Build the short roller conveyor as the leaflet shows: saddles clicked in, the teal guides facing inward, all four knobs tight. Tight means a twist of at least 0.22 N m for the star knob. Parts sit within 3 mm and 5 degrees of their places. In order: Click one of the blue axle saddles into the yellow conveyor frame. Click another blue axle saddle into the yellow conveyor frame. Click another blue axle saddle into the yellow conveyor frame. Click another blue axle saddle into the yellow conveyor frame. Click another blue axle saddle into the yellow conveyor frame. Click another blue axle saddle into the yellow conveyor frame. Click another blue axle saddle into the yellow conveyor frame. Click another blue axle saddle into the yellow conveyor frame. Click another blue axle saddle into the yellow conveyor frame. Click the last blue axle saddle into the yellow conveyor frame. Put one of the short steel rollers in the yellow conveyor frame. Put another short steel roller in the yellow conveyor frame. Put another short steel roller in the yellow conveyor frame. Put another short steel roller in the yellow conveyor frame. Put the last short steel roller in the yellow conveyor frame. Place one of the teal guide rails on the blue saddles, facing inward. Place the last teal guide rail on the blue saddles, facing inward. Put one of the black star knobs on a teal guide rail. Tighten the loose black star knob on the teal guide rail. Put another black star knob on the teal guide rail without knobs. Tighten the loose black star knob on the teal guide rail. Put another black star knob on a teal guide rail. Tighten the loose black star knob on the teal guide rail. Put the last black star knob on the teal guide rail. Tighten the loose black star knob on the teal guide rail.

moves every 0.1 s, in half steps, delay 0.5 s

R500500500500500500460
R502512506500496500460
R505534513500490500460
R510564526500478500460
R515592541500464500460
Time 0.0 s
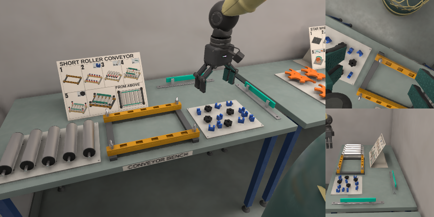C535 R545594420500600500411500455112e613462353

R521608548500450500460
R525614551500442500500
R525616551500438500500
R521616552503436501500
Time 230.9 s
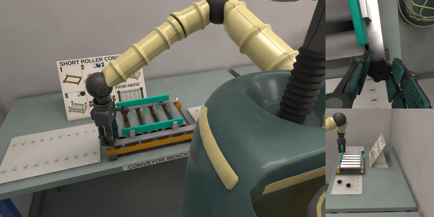C535 R447643408500600500464500407036e547531446

R501500502500586500500e484460461
R501500502500574500500
R501500502500562500500e487472469
R501500502500548500500
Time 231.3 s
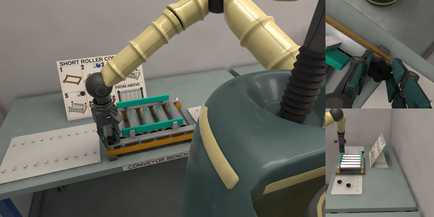C535 R447643408500600500408500462036e544521438

R501500502500532500500
hold
hold
R500500500500500500500
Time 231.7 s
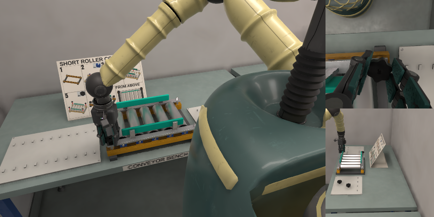C535 R447643408500600500401500517036e541513430

hold
hold
hold
hold
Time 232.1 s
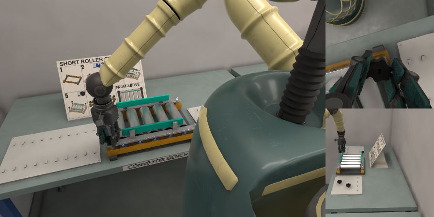C535 R447643408500600500404500529036e540512428

R500500500500500500514
R500500500500500500512
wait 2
R500486500
R501460502
R503426503502498499500e534468494
R510396503502492499500e551462499
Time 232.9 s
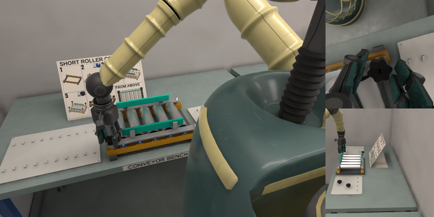C535 R447643408500600499404500529048e540512428

R532392512500484500500e575460507
R569408526499474498500e603464520
R604438535499466498500e621478535
R623470541499462498500e633492543
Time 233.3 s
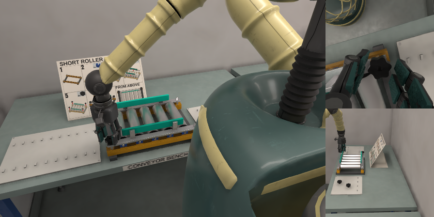C535 R447637408500600500404500529048e544507427

R632494542499456498500e636506547
R634502541499452498500e640516545
R632502542499450498500e641524538
R632502542499446498500e644532533
